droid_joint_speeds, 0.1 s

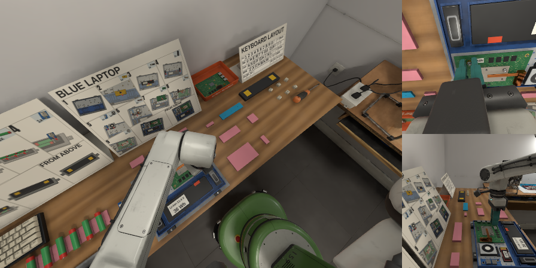R joints -89 80 122 127 -61 -72 128, 559 116 44, 0 0 -100, -11 99 0, 12. Torso joints 493. Base. Head -35 68. Camera 489 162 569, 31 -22 -93, -57 -82 0

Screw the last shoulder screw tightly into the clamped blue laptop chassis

[-0.29, -0.34, -0.20, 0.00, 0.08, -0.37, -1.54, 0.87, 0.000, 0.000, 0.000, 0.00, 0.00, 0.00]
